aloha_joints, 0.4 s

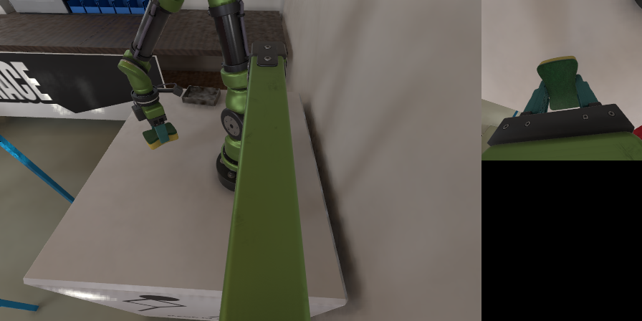R joints 40 6 26 134 -16 47 -63, 272 -72 927, 0 0 -100, -63 78 0, 50. Camera -16 422 1383, 4 -65 -76, -100 -6 0
[0.700, 0.109, 0.457, 2.334, -0.286, 0.826, -1.091, 0.54]

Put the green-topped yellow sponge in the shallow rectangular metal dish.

[0.861, 0.167, 0.290, 2.245, -0.304, 0.861, -1.197, 0.52]
